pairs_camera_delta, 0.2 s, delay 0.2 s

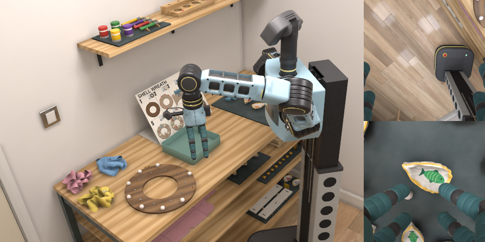R 522 -208 2410, 14 75 64, -97 -1 23, 30, tips 18 -23 131, 19 23 131, -19 23 131, -19 -23 131. L 47 65 1260, 11 84 53, -9 -52 85, 112, tips 19 66 131, 19 -66 131, -19 -66 131, -19 66 131. Base. Camera 1242, -10 -84 -53

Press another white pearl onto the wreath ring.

R: position x=+10 y=+1 z=+10 rotation rx=-0.6 ry=-0.2 rz=+0.5 grip=+1 index index_x=+0 index_y=+0 index_z=+0 middle middle_x=+0 middle_y=+0 middle_z=+0 ring ring_x=+0 ring_y=+0 ring_z=+0 | L: position x=+12 y=-14 z=+5 rotation rx=-0.6 ry=-0.3 rz=+0.5 | base forward=-42 left=-34 turn_left=+0.0
